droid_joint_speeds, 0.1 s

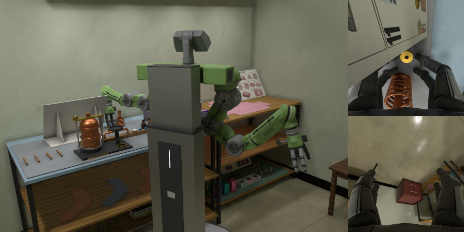R joints 87 -32 73 95 113 157 21, 105 -568 831, 3 -34 -94, 100 8 0, 126, tips 18 -74 147, 18 74 147, -18 74 147, -18 -74 147. L joints 77 63 13 23 135 128 -64, 225 799 802, 1 -5 -100, 52 85 -4, 36, tips 19 26 147, 18 -26 147, -18 -25 146, -18 26 146. Torso joints 532. Base. Camera -1343 -817 1454, 80 54 -26, 55 -84 -4

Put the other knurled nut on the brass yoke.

[0.00, -0.01, 0.01, 0.01, 0.00, 0.00, 0.00, 0.00, 0.000, 0.000, 0.000, 0.000, 0.000, 0.000, 0.000, 0.000, 0.000, 0.000, 0.000, 0.000, 0.00, 0.02, -0.02, -0.01, 0.01, -0.02, 0.01, 0.71, 0.000, 0.000, 0.000, 0.000, 0.000, 0.000, 0.000, 0.000, 0.000, 0.000, 0.000, 0.000, 0.000, 0.000, 0.000, 0.00]
